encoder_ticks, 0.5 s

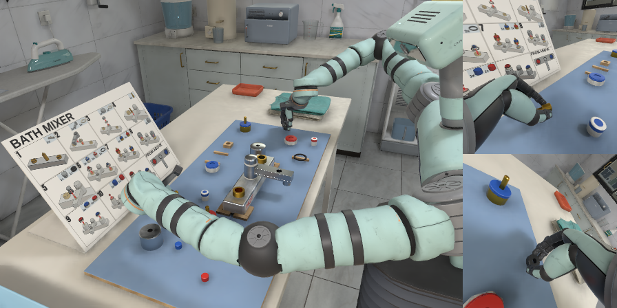R joints 121 87 -115 116 -143 90 -96, 546 -378 39, 0 0 -100, 62 -79 0, 17, tips 13 24 104, 20 55 105, 6 54 105. L joints 83 44 -47 47 133 -69 16, 717 141 43, -26 -64 -73, -93 38 0, 4, tips 13 -27 104, 13 -50 106, 5 -37 57. Torso joints 131. Base. Camera 265 759 587, 36 -79 -50, -92 -40 -3
3422,3042,742,3363,421,3069,957,17,13,24,104,20,55,105,6,54,105,2988,2551,1513,2588,3566,1258,2231,4,13,-27,104,13,-50,106,5,-37,57,131,0,0,2048

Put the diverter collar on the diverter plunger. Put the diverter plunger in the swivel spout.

3425,3044,742,3365,421,3071,955,3,14,35,101,19,48,103,6,49,104,3080,2650,1415,2776,3471,1269,2373,0,14,-32,103,14,-45,104,5,-37,56,130,0,0,2048
